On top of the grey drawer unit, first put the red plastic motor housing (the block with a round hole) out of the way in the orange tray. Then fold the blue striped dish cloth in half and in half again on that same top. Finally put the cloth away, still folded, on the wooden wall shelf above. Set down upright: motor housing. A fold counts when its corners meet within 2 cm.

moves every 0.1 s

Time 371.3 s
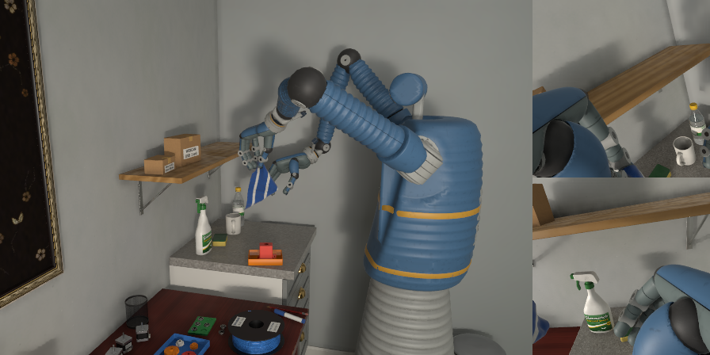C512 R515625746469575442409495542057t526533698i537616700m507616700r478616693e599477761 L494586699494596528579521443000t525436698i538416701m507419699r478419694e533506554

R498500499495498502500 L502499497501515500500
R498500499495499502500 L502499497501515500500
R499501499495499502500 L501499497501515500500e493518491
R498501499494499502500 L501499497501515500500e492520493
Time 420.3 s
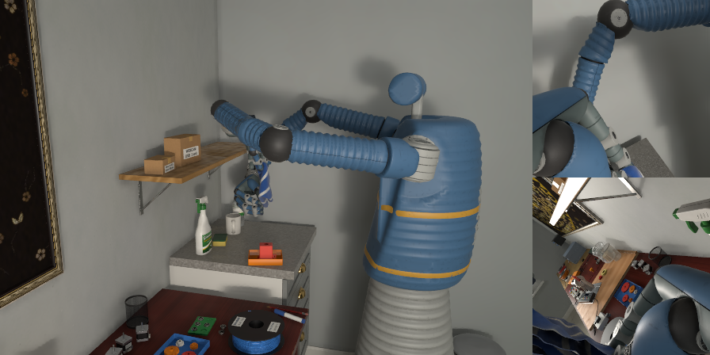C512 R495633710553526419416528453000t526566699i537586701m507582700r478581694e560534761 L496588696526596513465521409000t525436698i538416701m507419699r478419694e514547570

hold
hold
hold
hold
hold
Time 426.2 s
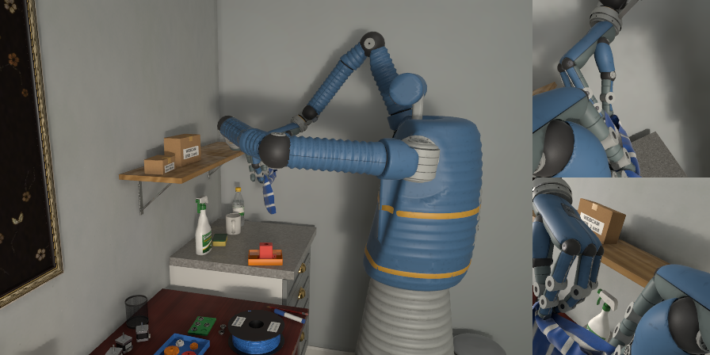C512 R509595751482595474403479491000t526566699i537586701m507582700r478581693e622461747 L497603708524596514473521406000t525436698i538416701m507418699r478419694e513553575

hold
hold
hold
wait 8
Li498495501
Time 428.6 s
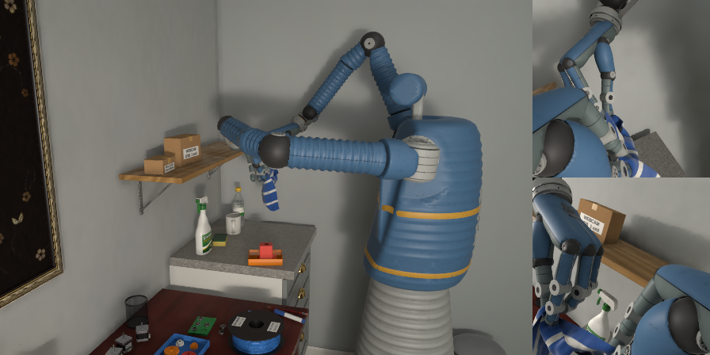C512 R509595751482595474403479491000t526566699i537586701m507582700r478581693e622461747 L497603708524596514473521406000t531419693i537394705m507416700r478419694e513553575

Li500495500
Li500495500
Li500495500
Li500495500
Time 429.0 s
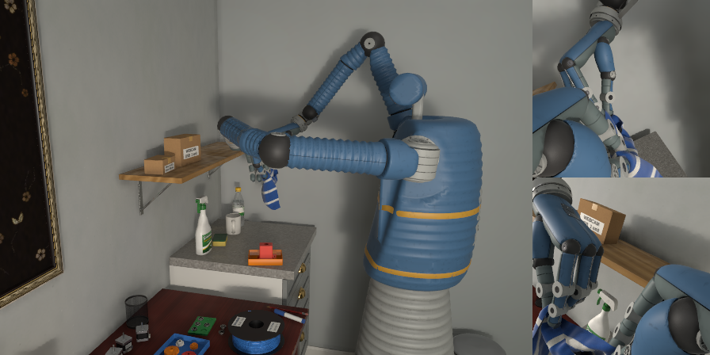C512 R509595751482595474403479491000t526566699i537586701m507582700r478581693e622461747 L497603708524596514473521406000t532413690i537388706m507420698r478419694e513553575

Li500495500
Li500495500
Li500495499
Li500495499
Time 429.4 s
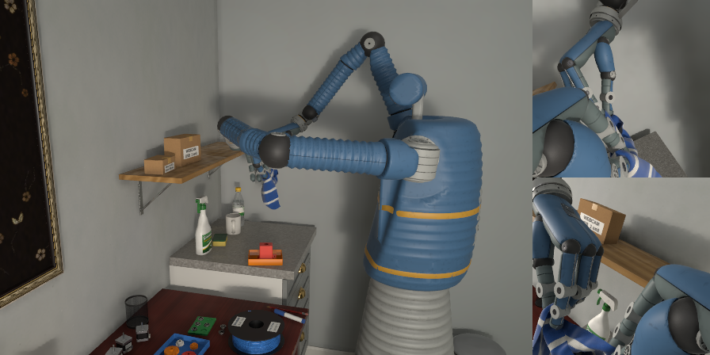C512 R509595751482595474403479491000t526566699i537586701m507582700r478581693e622461747 L497603708524596514473521406000t532412690i537381705m507420698r478419694e513553575

Li500495499
Li500495499
Li500495499
Li500498499
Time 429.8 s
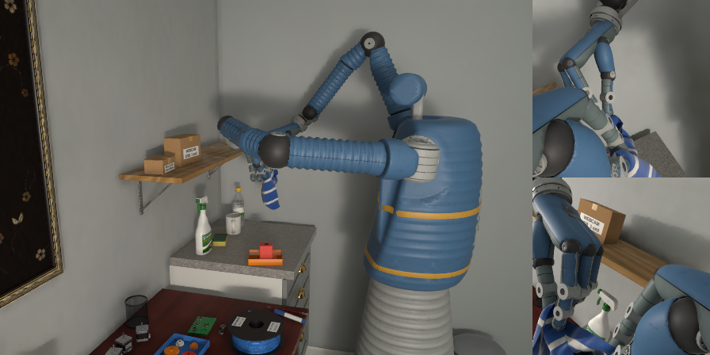C512 R509595751482595474403479491000t526566699i537586701m507582700r478581693e622461747 L497603708524596514473521406000t532412690i537374704m507420698r478419694e513553575

Li500501499
Li500503499
Li500504499
Li500504499
Li500504499
Li500504499
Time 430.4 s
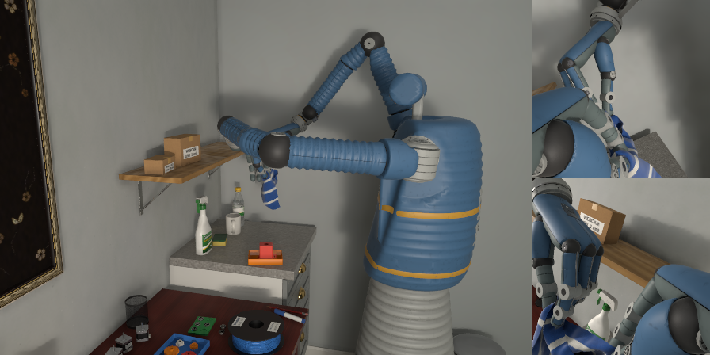C512 R509595751482595474403479491000t526566699i537586701m507582700r478581693e622461747 L497603708524596514473521406000t532412690i537381701m507420698r478419694e513553575

Li500504499
Li500504499
Li500504499
hold
hold
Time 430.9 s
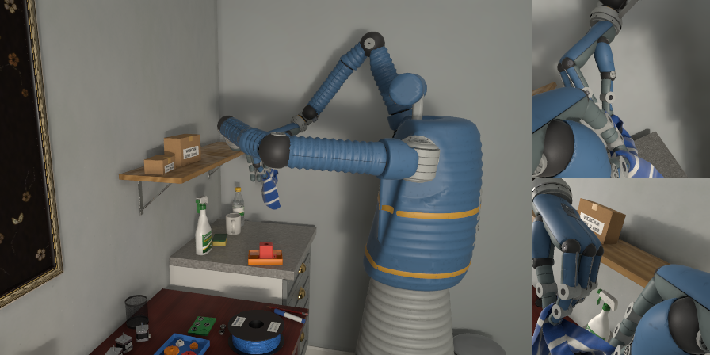C512 R509595751482595474403479491000t526566699i537586701m507582700r478581693e622461747 L497603708524596514473521406000t532412690i537386700m507420698r478419694e513553575

hold
hold
hold
hold
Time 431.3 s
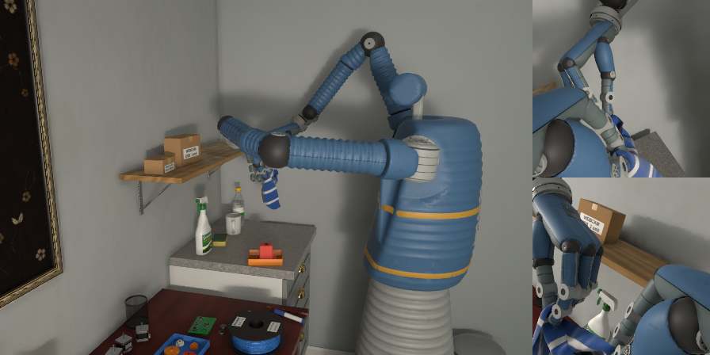C512 R509595751482595474403479491000t526566699i537586701m507582700r478581693e622461747 L497603708524596514473521406000t532412690i537386700m507420698r478419694e513553575

hold
hold
hold
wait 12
Li500494499
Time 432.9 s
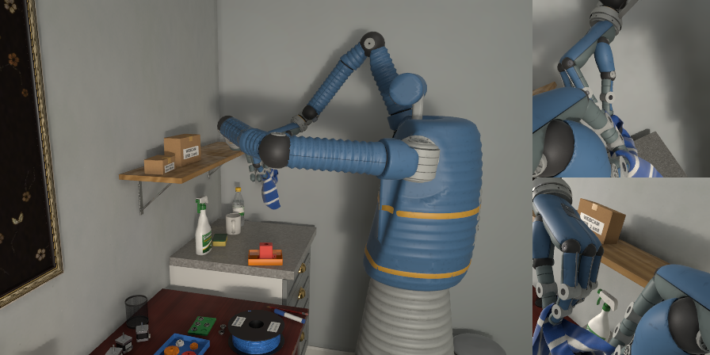C512 R509595751482595474403479491000t526566699i537586701m507582700r478581693e622461747 L497603708524596514473521406000t532412690i537386700m507420698r478419694e513553575

Li500489501
Li500489501
Li500489500
Li500489500
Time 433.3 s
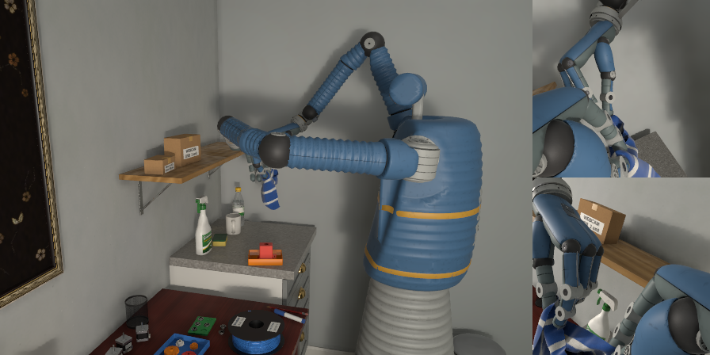C512 R509595751482595474403479491000t526566699i537586701m507582700r478581693e622461747 L497603708524596514473521406000t532412690i537373701m507420698r478419694e513553575

Li500489500
Li500489499
Li500491499
hold
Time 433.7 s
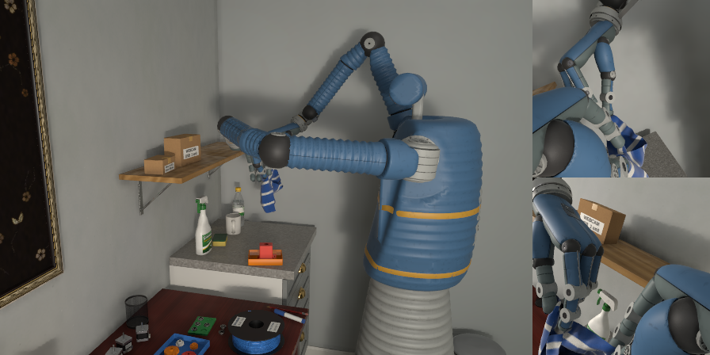C512 R509595751482595474403479491000t526566699i537586701m507582700r478581693e622461747 L497603708524596514473521406000t532412690i537359700m507420698r478419694e513553575

hold
hold
hold
hold
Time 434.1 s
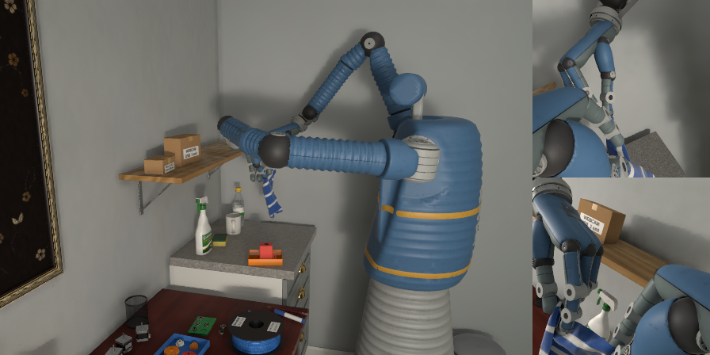C512 R509595751482595474403479491000t526566699i537586701m507582700r478581693e622461747 L497603708524596514473521406000t532412689i537356700m507420697r478419694e513553575

hold
hold
hold
hold
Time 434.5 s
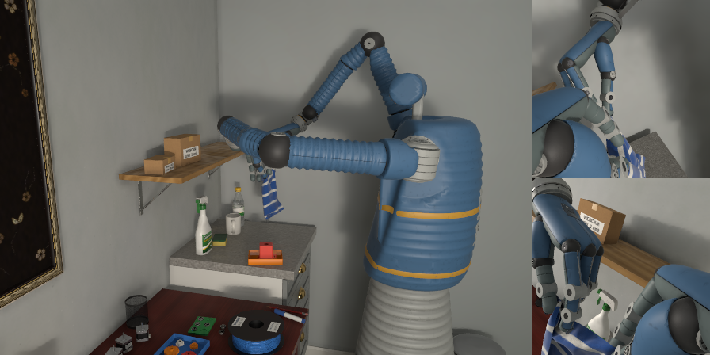C512 R509595751482595474403479491000t526566699i537586701m507582700r478581693e622461747 L497603708524596514473521406000t532412689i537356700m507420697r478419694e513553575

hold
hold
hold
hold
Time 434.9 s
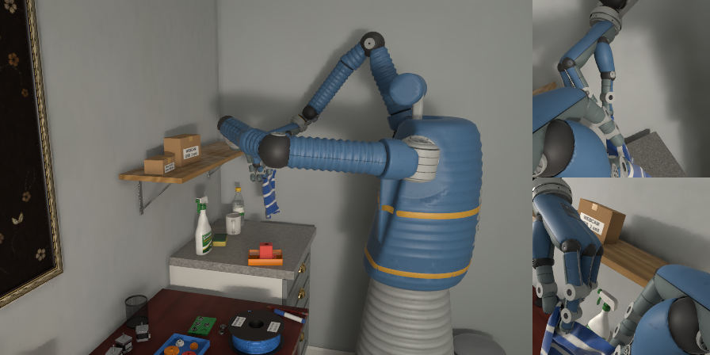C512 R509595751482595474403479491000t526566699i537586701m507582700r478581693e622461747 L497603708524596514473521406000t532412689i537356700m507420697r478419694e513553575

hold
hold
hold
hold
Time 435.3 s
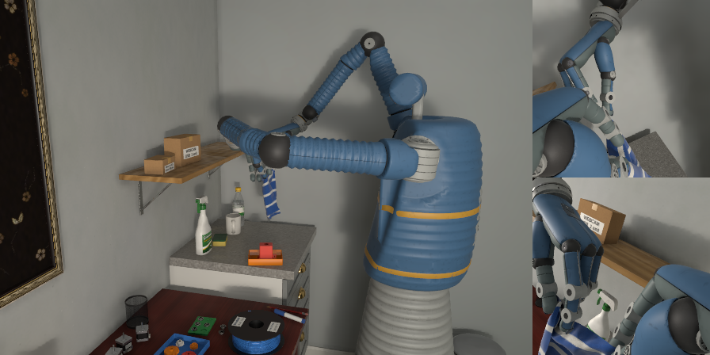C512 R509595751482595474403479491000t526566699i537586701m507582700r478581693e622461747 L497603708524596514473521406000t532412689i537356700m507420697r478419694e513553575

hold
hold
hold
hold
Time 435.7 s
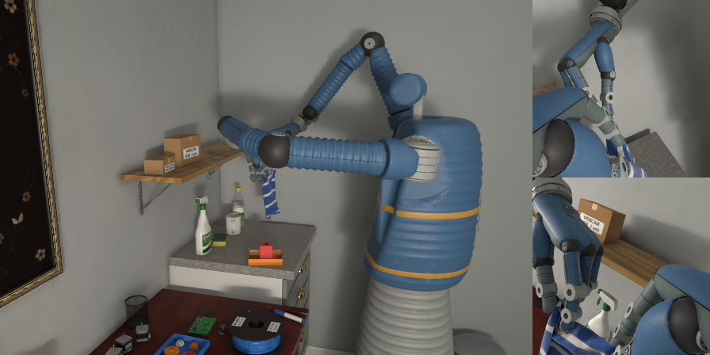C512 R509595751482595474403479491000t526566699i537586701m507582700r478581693e622461747 L497603708524596514473521406000t532412689i537356700m507420697r478419694e513553575

hold
hold
hold
hold
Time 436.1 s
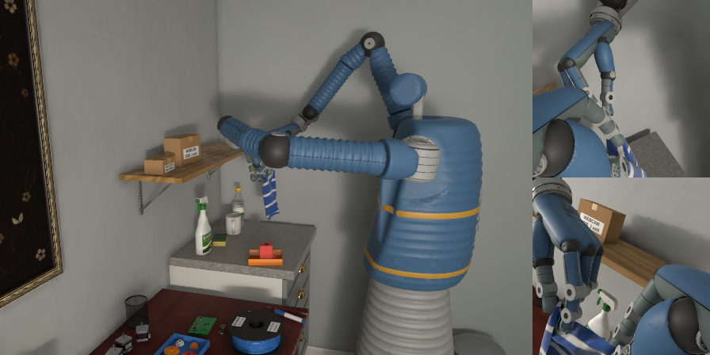C512 R509595751482595474403479491000t526566699i537586701m507582700r478581693e622461747 L497603708524596514473521406000t532412689i537356700m507420697r478419694e513553575

hold
hold
hold
hold
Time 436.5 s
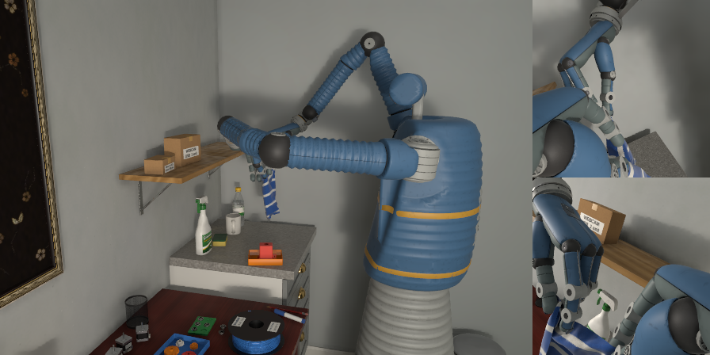C512 R509595751482595474403479491000t526566699i537586701m507582700r478581693e622461747 L497603708524596514473521406000t532412689i537356700m507420697r478419694e513553575

hold
hold
hold
hold
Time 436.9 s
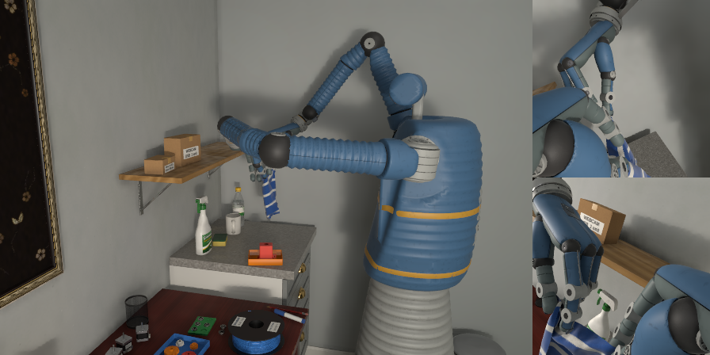C512 R509595751482595474403479491000t526566699i537586701m507582700r478581693e622461747 L497603708524596514473521406000t532412689i537356700m507420697r478419694e513553575

hold
hold
hold
hold
hold
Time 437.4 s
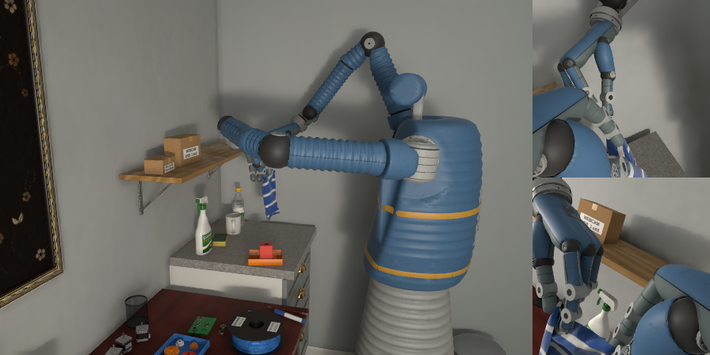C512 R509595751482595474403479491000t526566699i537586701m507582700r478581693e622461747 L497603708524596514473521406000t532412689i537356700m507420697r478419694e513553575

hold
hold
hold
hold
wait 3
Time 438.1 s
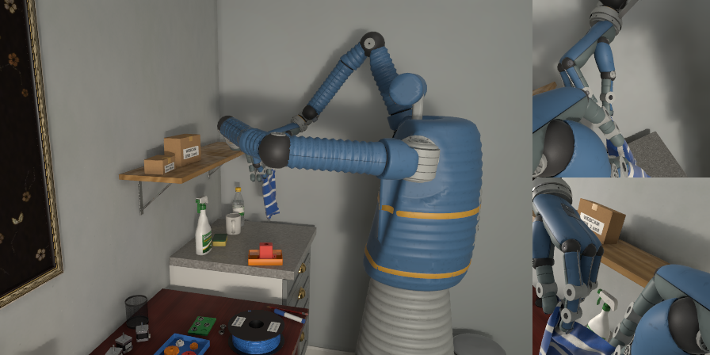C512 R509595751482595474403479491000t526566699i537586701m507582700r478581693e622461747 L497603708524596514473521406000t532412689i537356700m507420697r478419694e513553575

hold
hold
hold
hold
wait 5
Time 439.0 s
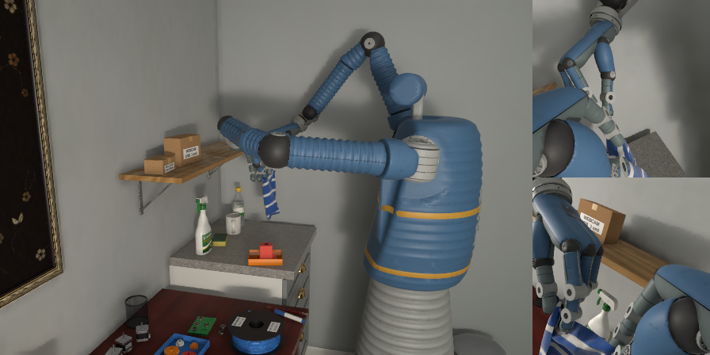C512 R509595751482595474403479491000t526566699i537586701m507582700r478581693e622461747 L497603708524596514473521406000t532412689i537356700m507420697r478419694e513553575

hold
hold
hold
hold
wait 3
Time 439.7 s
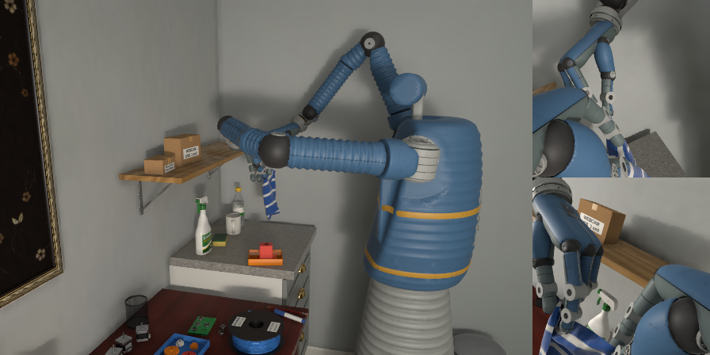C512 R509595751482595474403479491000t526566699i537586701m507582700r478581693e622461747 L497603708524596514473521406000t532412689i537356700m507420697r478419694e513553575

hold
hold
hold
hold
hold
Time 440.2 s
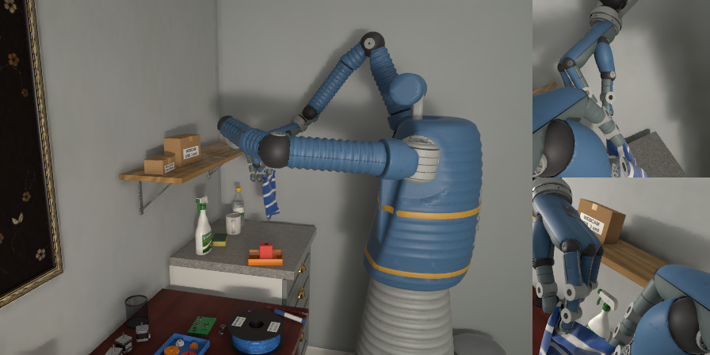C512 R509595751482595474403479491000t526565699i537586701m507582700r478581693e622461747 L497603708524596514473521406000t532412689i537356700m507420697r478419694e513553575

hold
hold
hold
hold
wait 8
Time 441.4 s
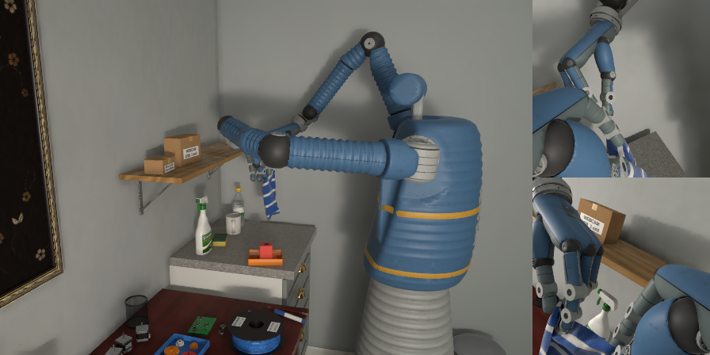C512 R509595751482595474403479491000t526565699i537586701m507582700r478581693e622461747 L497603708524596514473521406000t532412689i537356700m507420697r478419694e513553575

L502499499t494545509i500537500m500473502r500476500
L502500500t494564508i500529500m501460501r500468500
L503501501t494566505i500518499m501460500r500474501
L502501502t499526500i500500499m500483500r500487499
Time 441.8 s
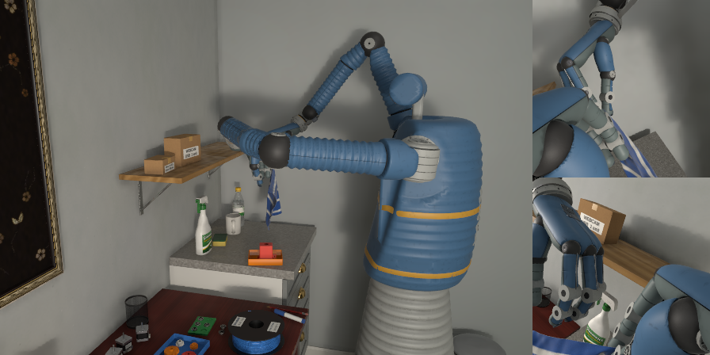C512 R509595751482595474403479491000t526565699i537586701m507582700r478581693e622461747 L497604709524596514473521406067t526475697i537385700m508380698r478389695e513553575

Lt500499500m499499501r500493499
L501498500t500489501m499505502
L501495498
L501492495500499500500m500502500
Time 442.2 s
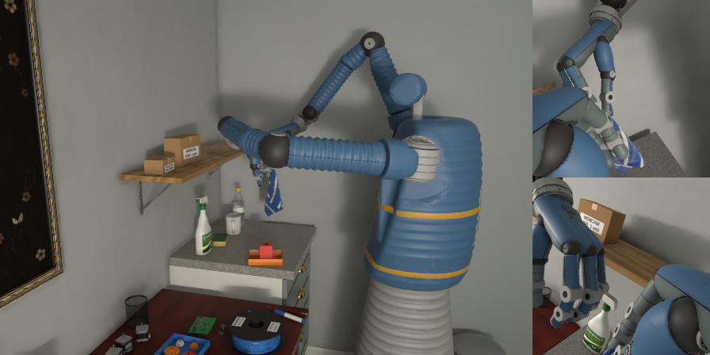C512 R509595751482595474403479491000t526565699i537586701m507582700r478581693e622461747 L497603709524596514473521406058t526467698i537384699m507384700r478383693e513553576

L502492491500497500500
L504493486499495499500
L505495480499492499500
L506494476498488498500e505497470
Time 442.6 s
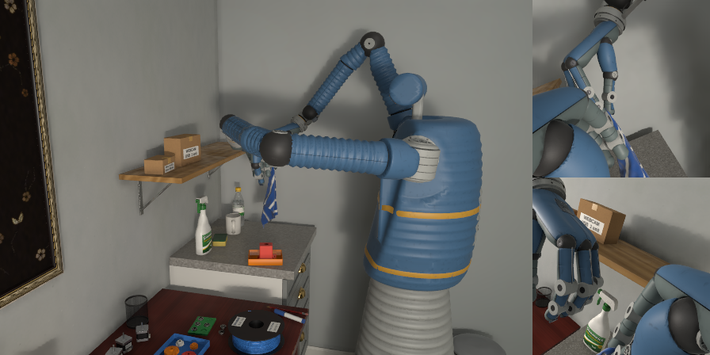C512 R509595751482595474403479491000t526565699i537586701m507582700r478581693e622461747 L498602705524596515479520404057t526467698i537384699m507384699r478383693e513551571

L507494476498486496500e507496467
L507496479498484494500e507497470
L505500486499485491500
L503504493500487488500
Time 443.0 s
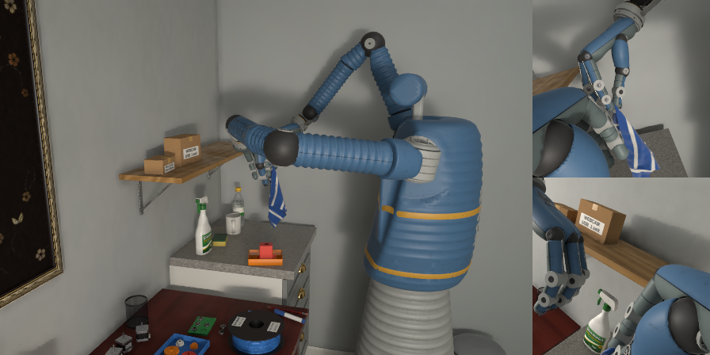C512 R509595751482595474403479491000t526565699i537586701m507582700r478581693e622461747 L500601698528594518499519402057t526467698i537384699m507384699r478383693e516548558

L502509497501488486500
L501514498501488484500
L501517498500488484500
L502518498501488485500
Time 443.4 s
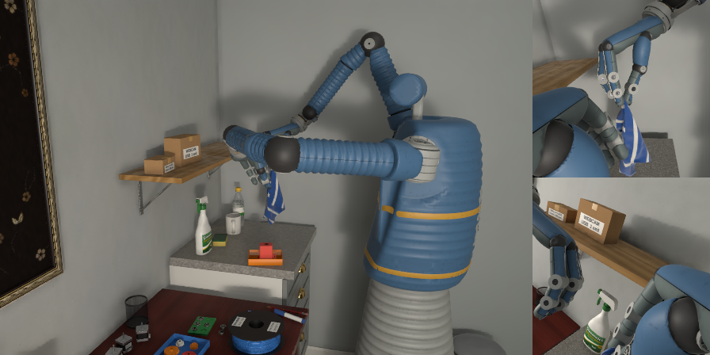C512 R509595751482595474403479491000t526565699i537586701m507582700r478581693e622461747 L501606698542588523516518403057t526467698i537384699m507384699r478383693e517552554

L502521498501488485500
L501522498501488485500
L501522499501488485500e500525495
L501523499501488485500e501525495
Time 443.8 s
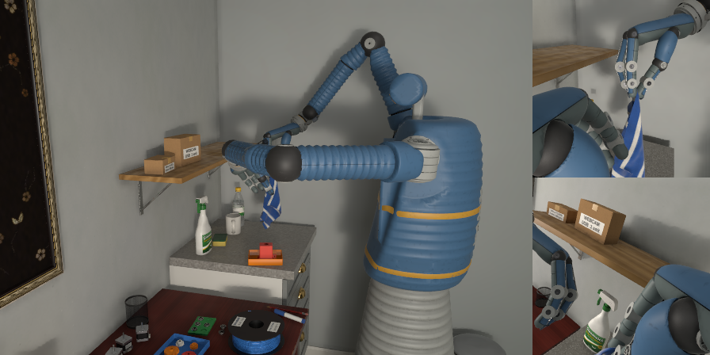C512 R509595751481595474403479491000t526565699i537586701m507582700r478581693e622461747 L503613698553579531533514407057t526467698i537384699m507384699r478383693e518558551

L501522499501488485500e502525493
L500522499502488485500
L499521501503490485500
L497522504505492484500
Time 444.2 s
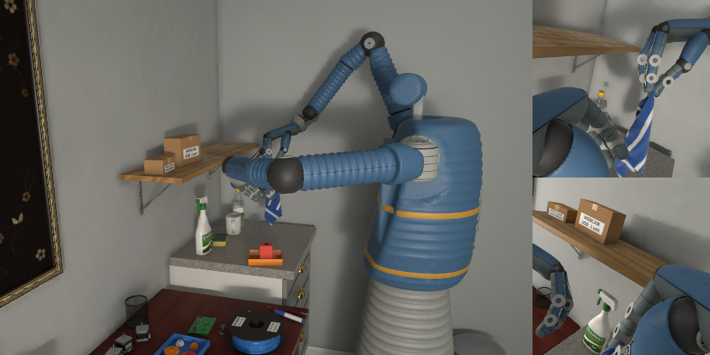C512 R509595751481595474403479491000t526565699i537586701m507582700r478581693e622461747 L503620699562568540547509412057t526467698i537384699m507384699r478383693e519566547

L495522509507493484500
L493523513508494483500
L491523517509493484500
L490524520508493484500
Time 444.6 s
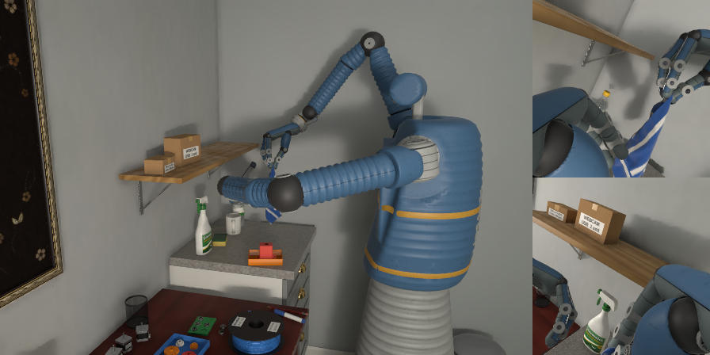C512 R509595751481595475403479491000t526565699i537586701m507582700r478581693e622461747 L501627704570550550554507416057t526467698i537384699m507384699r478383693e519579550

L489524523508493483500
L488523525508493483500
L488522525507493485500
L488520523507493487500e506543530
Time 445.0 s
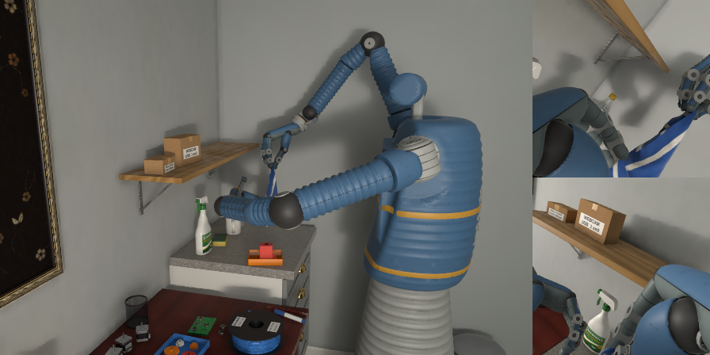C512 R509595751481595475403479491000t526565699i537586701m507582700r478581693e622461747 L496634713575532558561503421057t526467698i537384699m507384699r478383693e520595558

L491515519505494490500e506535526
L494511514504496492500e505526521
L498505509502497496500e502514514
L499501504
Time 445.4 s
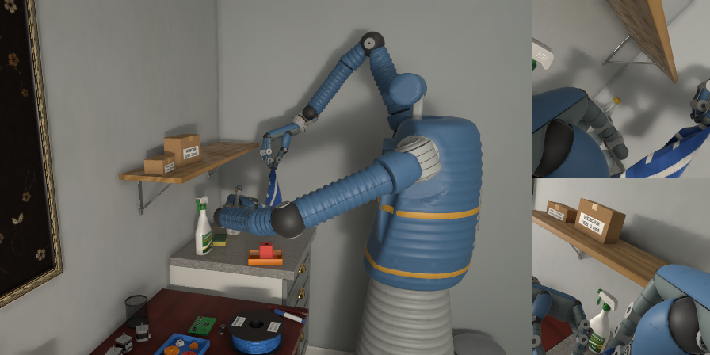C512 R509596751482595474403479491000t526565699i537586701m507582700r478581693e622461747 L494638718575522563564501423057t526467698i537384699m507384699r478383693e522604564

hold
hold
hold
hold
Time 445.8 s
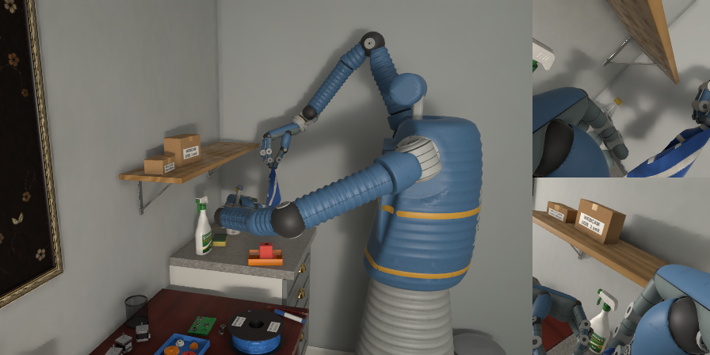C512 R509595751482595474403479491000t527565699i537586701m507582700r478581693e622461747 L494638718574522563565501424057t526467698i537384699m507384699r478383693e522604564

hold
hold
hold
hold
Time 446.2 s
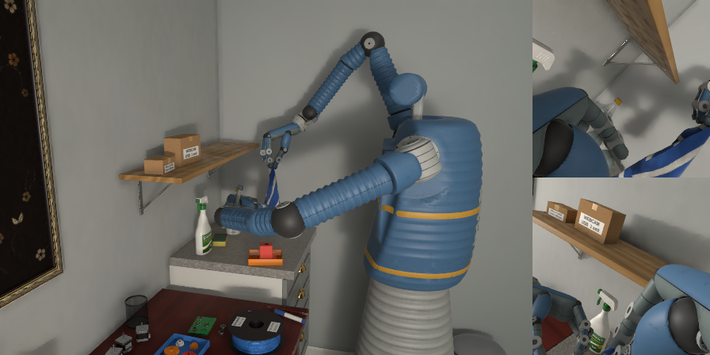C512 R509595751482595474403479491000t527565699i537586701m507582700r478581693e622461747 L494638718574522563565501424057t526467698i537384699m507384699r478383693e522604564

hold
hold
hold
hold
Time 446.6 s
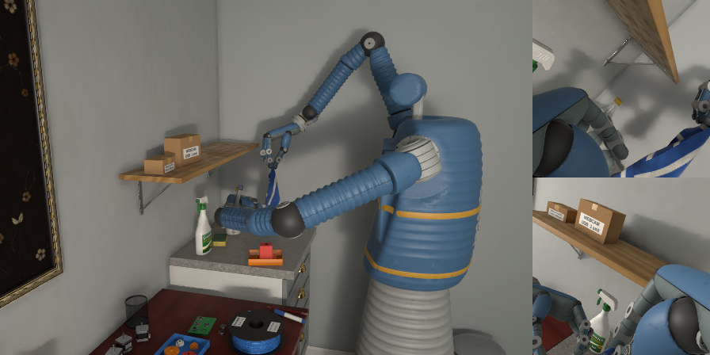C512 R509595751482595474403479491000t527565699i537586701m507582700r478581693e622461747 L494638718574522563565501424057t526467698i537384699m507384699r478383693e522604564

hold
hold
hold
hold
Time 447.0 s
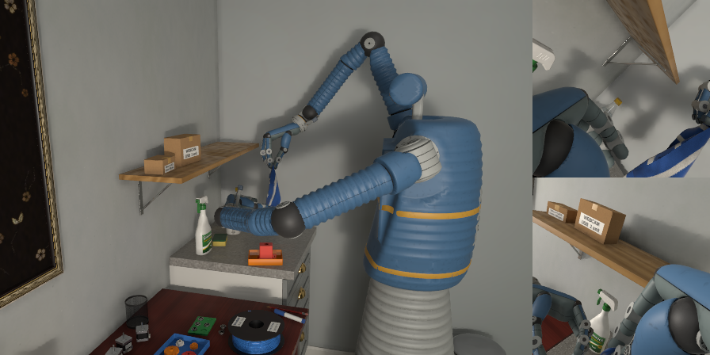C512 R509595751482595474403479491000t527565699i537586701m507582700r478581693e622461747 L494638718574522563565501424057t526467698i537384699m507384699r478383693e522604564

hold
hold
hold
hold
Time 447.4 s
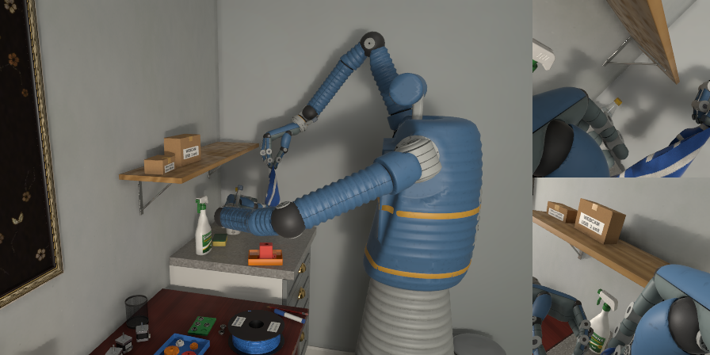C512 R509595751482595474403479491000t527565699i537586701m507582700r478581693e622461747 L494638718574522563565501424057t526467698i537384699m507384699r478383693e522604564

hold
hold
hold
hold
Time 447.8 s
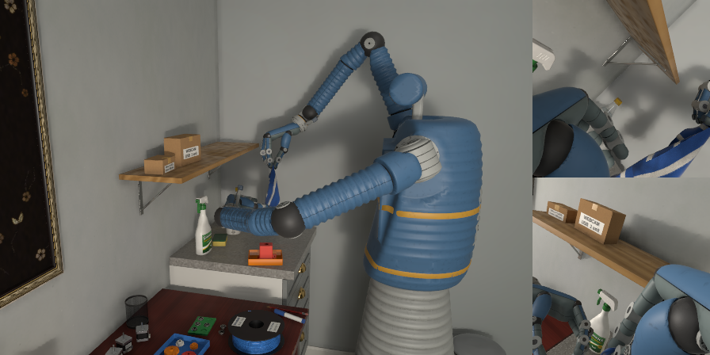C512 R509595751482595474403479491000t527565699i537586701m507582700r478581693e622461747 L494638718574522563565501424057t526467698i537384699m507384699r478383693e522604564

hold
hold
hold
hold
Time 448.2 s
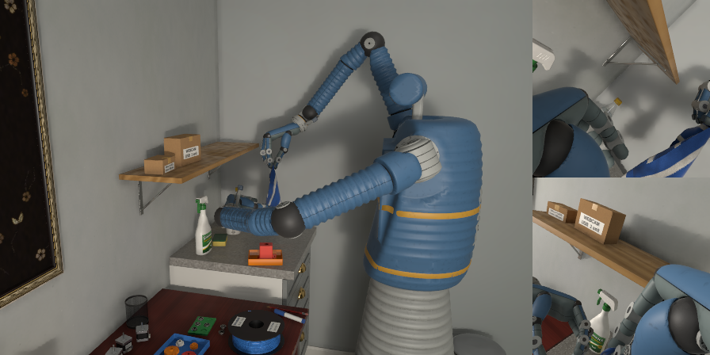C512 R509595751482595474403479491000t527565699i537586701m507582700r478581693e622461747 L494638718574522563565501424057t526467698i537384699m507384699r478383693e522604564

hold
hold
hold
hold
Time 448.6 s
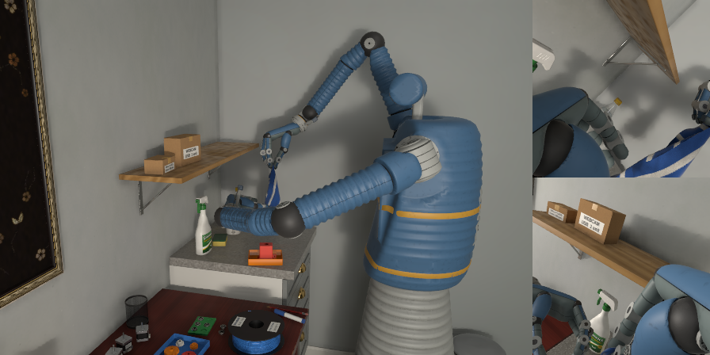C512 R509595751482595474403479491000t527565699i537586701m507582700r478581693e622461747 L494638718574522563565501424057t526467698i537384699m507384699r478383693e522604564

hold
hold
hold
hold
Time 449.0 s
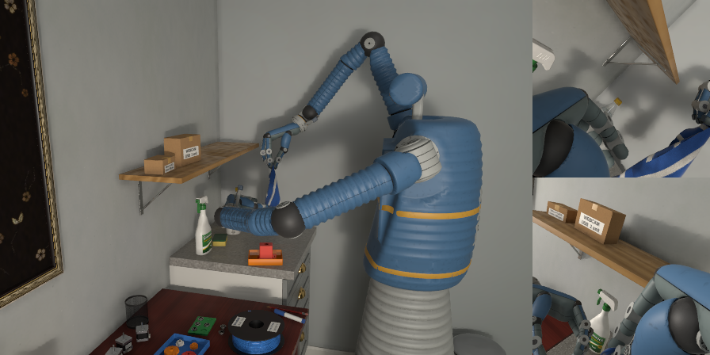C512 R509595751482595474403479491000t527565699i537586701m507582700r478581693e622461747 L494638718574522563565501424057t526467698i537384699m507384699r478383693e522604564

hold
hold
hold
hold
